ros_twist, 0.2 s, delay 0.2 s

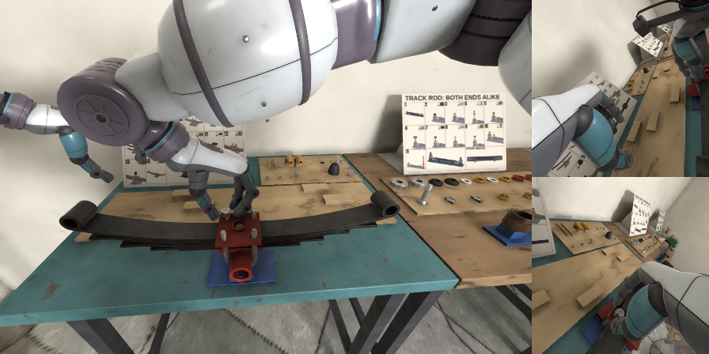R 600 54 124, 0 0 -100, 35 -94 0, 24, tips 21 35 153, 34 79 154, 9 81 154. L 718 298 170, 17 -20 -97, -63 73 -26, 57, tips 21 -19 153, 30 -97 155, 6 -96 155. Base. Head -4 31. Camera 270 -6 395, 85 -6 -52, -7 -100 0

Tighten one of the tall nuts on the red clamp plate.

right_twist: {linear: {x: 0.002, y: 0.002, z: 0.007}, angular: {x: 0.01, y: 0.01, z: 1.95}}
right_gripper: {position: 0.022}
right_thumb: {thumb_x: 0.000, thumb_y: 0.000, thumb_z: 0.000}
right_index: {index_x: 0.000, index_y: 0.000, index_z: 0.000}
right_middle: {middle_x: 0.000, middle_y: 0.000, middle_z: 0.000}
left_twist: {linear: {x: 0.000, y: 0.000, z: 0.000}, angular: {x: 0.00, y: 0.00, z: 0.00}}
left_gripper: {position: 0.057}
left_thumb: {thumb_x: 0.000, thumb_y: 0.000, thumb_z: 0.000}
left_index: {index_x: 0.000, index_y: 0.000, index_z: 0.000}
left_middle: {middle_x: 0.000, middle_y: 0.000, middle_z: 0.000}
cmd_vel: {linear: {x: 0.000, y: 0.000}, angular: {z: 0.00}}
head: {pan: 0.00, tilt: 0.00}
